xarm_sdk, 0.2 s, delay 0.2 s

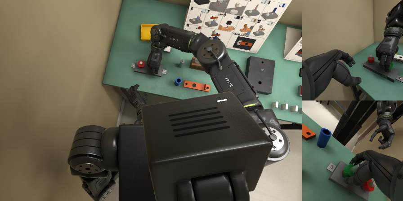R 434 26 54, 0 0 -100, -96 29 0, 37, tips 13 15 105, 20 64 105, 5 64 105, -8 34 55, -18 33 50. L 298 103 118, 55 -18 -82, -60 -76 -23, 39, tips 12 -13 104, 20 -66 105, 5 -65 105, -9 -34 56, -18 -33 50. Base. Camera 119 62 1004, 15 0 -99, -2 -100 0
right.set_servo_cartesian([433.7, 26.0, 54.4, 179.8, -0.1, -106.9])
right.set_gripper_position(390)
right.move_thumb(12.7, 14.6, 105.0)
right.move_index(20.3, 64.0, 104.9)
right.move_middle(4.9, 64.4, 105.0)
right.move_ring(-8.4, 33.7, 55.1)
right.move_little(-18.3, 33.1, 49.6)
left.set_servo_cartesian([297.9, 103.3, 117.7, -164.1, -31.7, -46.7])
left.set_gripper_position(416)
left.move_thumb(12.4, -13.4, 104.4)
left.move_index(19.6, -65.6, 105.1)
left.move_middle(5.5, -65.2, 104.8)
left.move_ring(-8.7, -34.0, 55.6)
left.move_little(-18.1, -32.9, 50.1)
base.move(0.0, 0.0, 0.0)

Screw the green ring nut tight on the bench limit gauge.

right.set_servo_cartesian([433.8, 25.7, 54.6, 180.1, -0.1, -120.3])
right.set_gripper_position(176)
right.move_thumb(12.7, 19.4, 104.3)
right.move_index(19.9, 61.0, 104.9)
right.move_middle(5.4, 60.4, 105.1)
right.move_ring(-8.4, 33.8, 54.7)
right.move_little(-18.0, 33.1, 49.9)
left.set_servo_cartesian([297.7, 103.5, 117.9, -164.0, -31.7, -46.7])
left.set_gripper_position(417)
left.move_thumb(12.6, -12.7, 104.3)
left.move_little(-17.4, -33.0, 49.5)
base.move(-0.1, 0.0, 0.0)
